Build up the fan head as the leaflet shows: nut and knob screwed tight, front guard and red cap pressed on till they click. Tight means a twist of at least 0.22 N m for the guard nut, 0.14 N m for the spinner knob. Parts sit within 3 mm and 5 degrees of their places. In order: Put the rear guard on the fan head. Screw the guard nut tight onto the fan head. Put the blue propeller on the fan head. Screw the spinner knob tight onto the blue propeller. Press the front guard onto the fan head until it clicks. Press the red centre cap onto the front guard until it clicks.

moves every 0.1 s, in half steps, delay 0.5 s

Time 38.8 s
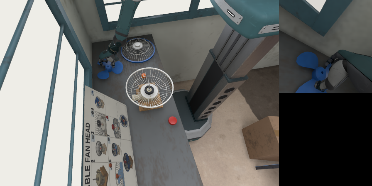C560 R437683411500600498402500517040t515509624i515584625m506544575e506553405

hold
Rt500511500i500488500
Rt500504500
Rt500503499i501494499m500500499
Rt501515496i502482495m500500497
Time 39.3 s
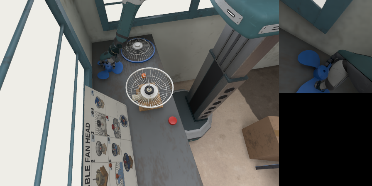C560 R437684411500600498402500517039t515509624i515584625m506544575e506554405

Rt502527492i504472490
Rt503528492i504473491m500500497
R504484498t502520496i503481495m500500497
R512458490t501513498i501488498m500500497
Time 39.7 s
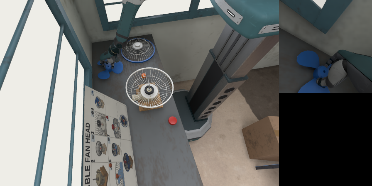C560 R437684411499600498402500517024t515519625i515573626m506544575e506554405

R528438481500496500500m500500497
R547428469500494500500t501515497i501486496m500500497
R559426461500494498500t502517496i502483495m500500497
R565424458500492498500t502519496i503481495m500500497
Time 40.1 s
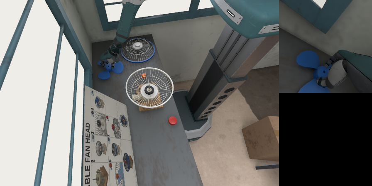C560 R437683411499600498402500517023t515520624i516570625m506544571e506552405

R563422456500492498500t502523494i503477493m500500497
R555416457500492498500t502527492i503474491
R553418453500490498500t503530491i504471490m500501498
R559426447500490498500
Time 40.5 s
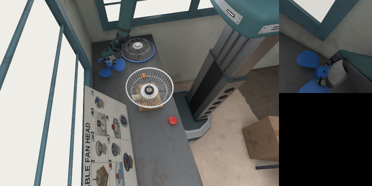C560 R445670406499600498401499514023t515520624i515571625m506544567e503532403

R571446442498488498500
R584470434500486500500
R588484428500482500500
R586482426500480498500
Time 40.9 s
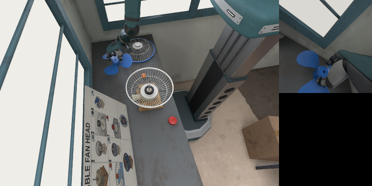C560 R459650396499600499400499507022t516520624i515571625m506544564e505511397

R580474424498480498500t503528492i501472490
R576470422498478498500
R572474420500474498500
R570484418500472500500t504526493i503474492
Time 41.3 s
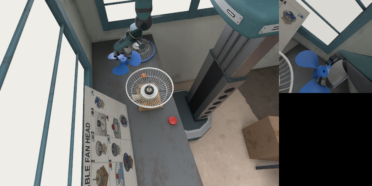C560 R474642384499600498400499498022t515521624i518571625m506545563e508502388

R562500424498474500500t503525493i503475492
R546518439498480498500t503524494i503476493
R529532459500486498500i502477493
R515536478t502523494i503477493
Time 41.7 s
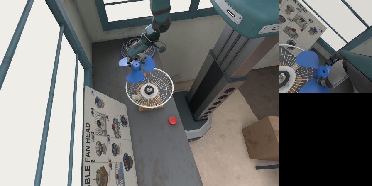C560 R492637368500600498402500481022t515520624i516571625m506545563e513496375

R506528490498498500500
R502514496t501522494i503478493
Rt501523494i503477493
Rt501524494i504476493
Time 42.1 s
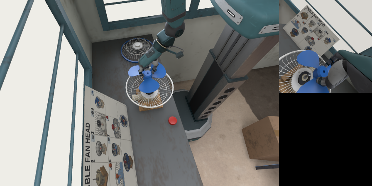C560 R503638355500600498406500465023t516520624i515571625m506545563e515500363

hold
R498500498
R498502496500498500500t501525493
R498510498502498498500i503475492
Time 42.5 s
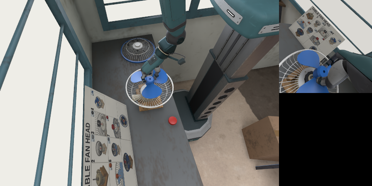C560 R504643353500600498407500463023t517520624i514571625m506545563e514504361

R496518498t502526493
R496526498500500500500i503474491
R498536500
R500542500
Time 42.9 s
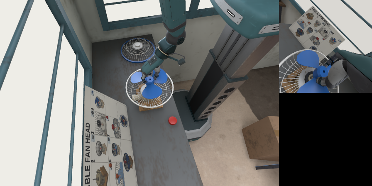C560 R504643352500600498407500463023t516520624i516571625m506545563e514504361

R500544498t502528492i502473491
R500532498t503528492
R498514500
Rt503527492i503474491
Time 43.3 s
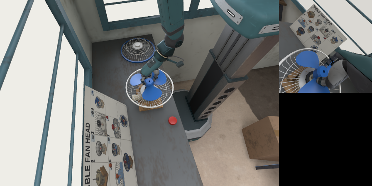C560 R504649352501600499407501462023t516520624i517570625m506545563e512510360

Rt502526493i503475492
hold
Rt500513497i502488497
Rt500501500i501500500
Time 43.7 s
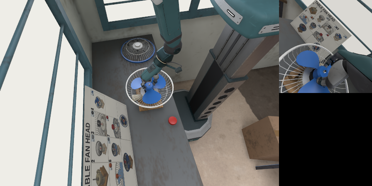C560 R504656352501600499407501462023t516520624i515570625m506545563e511517359

R500500500t500498500i500502500
Rt500497500i500504500
Rt500492500i500510500m500499503
Rt499492500i500510500m500500506
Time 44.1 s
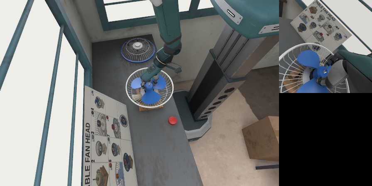C560 R504656352501600499407501462023t516519624i514570625m506545563e511517359

Rt499495500i500507500m500500506
Rt499499500m500500506
Rm500499505
Rt500501500m500499504
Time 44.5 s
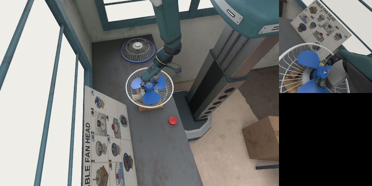C560 R504656352501600499407500462030t516515624i515576625m506544564e511517359

R500478500t500501500
R500442500
R500414502m500500501
R500402508500504500500
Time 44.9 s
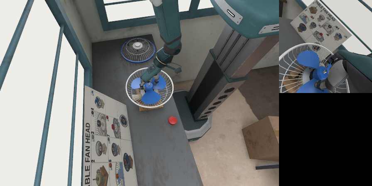C560 R504656352501600499407500462038t515510624i515582625m506544572e511517359

R498402520500508500500
R493406532500510500500
R491422550500516498500
R488442574498526498500
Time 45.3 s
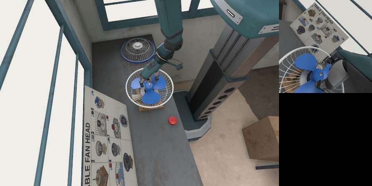C560 R503645352501600499407500462037t515511624i515582625m506543574e513505361

R486476588498530500500
R486516594498532500500
R486550588498532500500
R488572576498528500500
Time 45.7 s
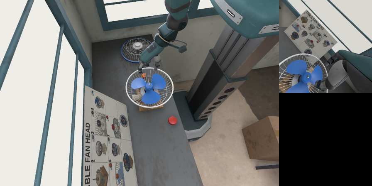C560 R502625359501600498405500470037t515511624i515582625m506543574e521484370

R492584564496524500500
R493590554496524502500
R493594546496522502500
R493598538494520502500
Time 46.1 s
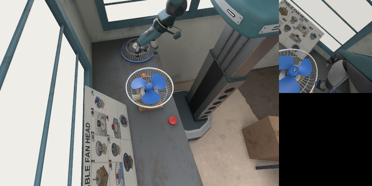C560 R500626377501600495400500493037t515511624i515582625m506543574e516486384

R495600530494518502500
R501598524494516502500
R503592520494516502500
R502586514492514502500
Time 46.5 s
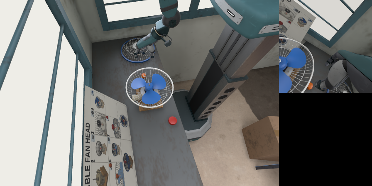C560 R498646388499600492401500511037t515511624i515582625m506543574e506508393

R500574510494512502500
R498556508494510502500
R498536504496506502500
R500516502
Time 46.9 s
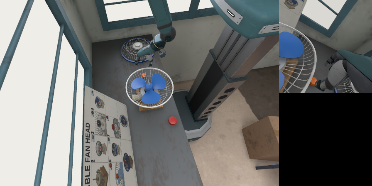C560 R497667393497599487403500524037t515511624i515582625m506543574e502531399

hold
hold
R500514500
R500530500
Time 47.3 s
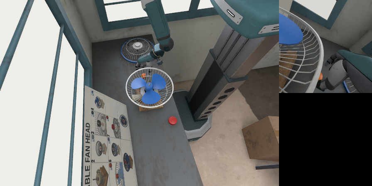C560 R497680394495598483405500532037t515511624i515582625m506543574e503544400

R502534500
R502528500
R500516500
hold
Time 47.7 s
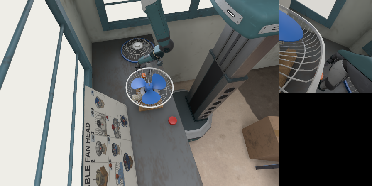C560 R497682395494598483405500532037t515511624i515582625m506543574e504546400

R500500500
hold
Rt500506500i501494500
Rt500512500i501488500
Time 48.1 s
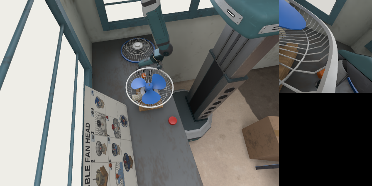C560 R497688394495598483405500531037t515511624i515582625m506543574e505552400

Ri501488500
Rt500510500i500489500
Rt500509500i500490500
Rt500509500i500496500
Rt500499500i500501500
Rt500506498i501492498m500500499
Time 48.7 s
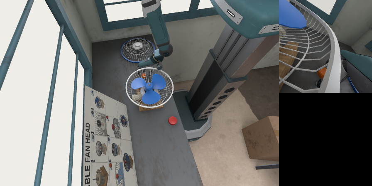C560 R497688394494598483405500531022t515520624i516572625m506543574e505552400

Rt501514495i502482494m500500497
Rt502522493i503477492
R500494500m500500497
R500468502500502502500t502522493m500500497
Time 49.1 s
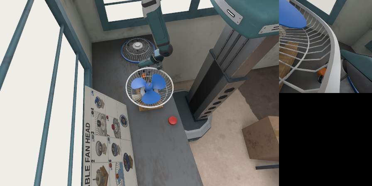C560 R497688394494598483405500531014t515527625i515567626m506543574e505552400

R502438504m500500497
R504418506500502502500m500500497
R504408504
R506404498m500500497
